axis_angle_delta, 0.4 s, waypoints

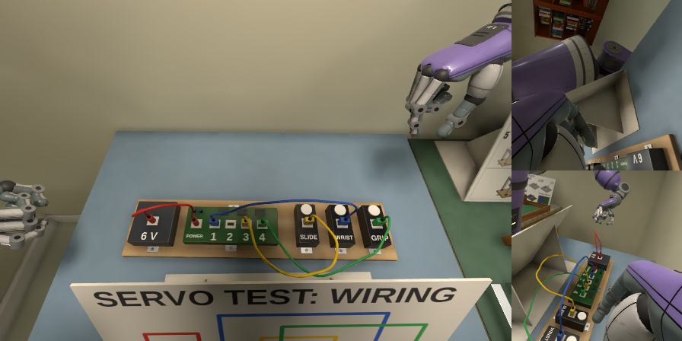R 371 -263 1075, -41 4 -91, 3 100 3, 14, tips 16 27 124, 15 68 125, 6 44 74, -10 40 66. L 273 330 986, 30 -63 -72, 87 49 -6, 13, tips 18 -27 107, 17 -67 107, 6 -44 74, -10 -40 66. Base. Head 0 59. Camera 137 0 1340, 52 0 -86, 0 -100 0

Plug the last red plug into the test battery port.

done
